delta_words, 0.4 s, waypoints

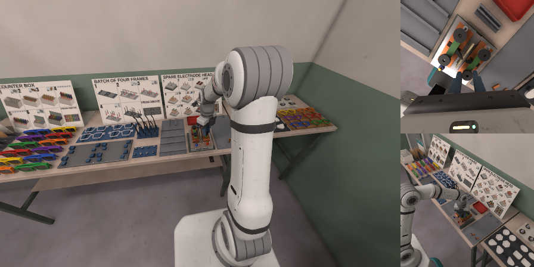R 34 524 545, 0 100 0, 63 0 77, 25. Base. Camera 616, 0 70 71, 100 0 0

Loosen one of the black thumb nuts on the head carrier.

R left 1 ccw 51 close 5
